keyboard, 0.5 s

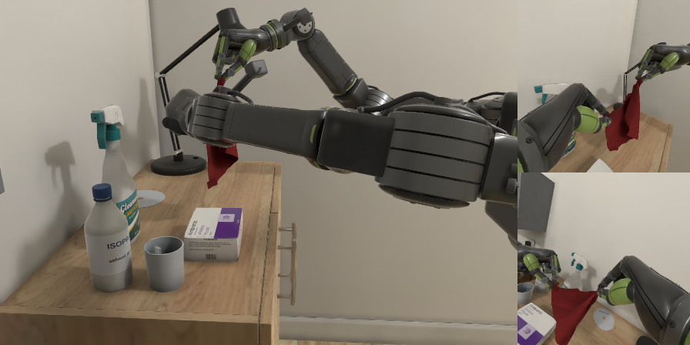R -79 96 939, -42 81 -41, -84 -52 -14, 0, tips 13 41 124, 16 52 126, 7 45 63, -10 43 56, -22 42 51. L -102 173 805, 12 56 82, 77 46 -44, 0, tips 14 -39 125, 17 -51 126, 6 -45 62, -10 -43 56, -22 -42 51. Camera 405, 0 32 95, 100 0 0

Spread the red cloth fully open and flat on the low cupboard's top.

R> a23 f43 w38 i2 e9 j4 L> a16 f7 w22 k9 q4 j14
